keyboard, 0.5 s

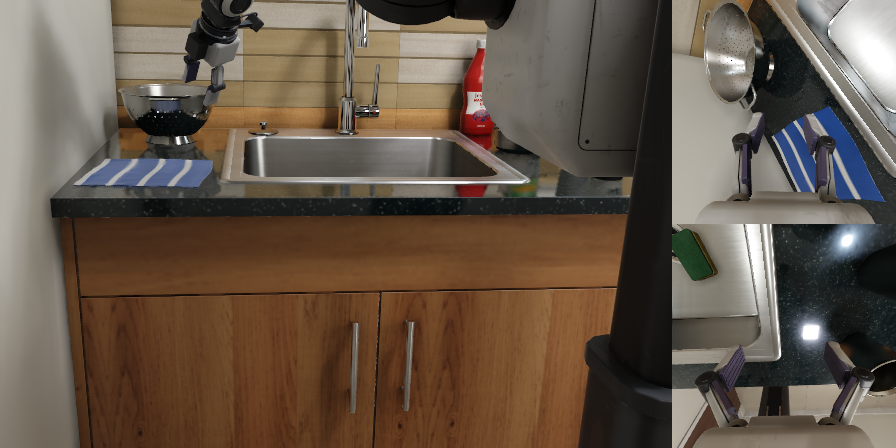R 348 210 1320, 0 100 0, 99 0 11, 96. L -241 161 1335, -32 77 54, 66 60 -45, 50. Camera 469, 1 30 95, 100 -3 0

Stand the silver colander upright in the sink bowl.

L> a17 f1 w74 i5 e9 j6
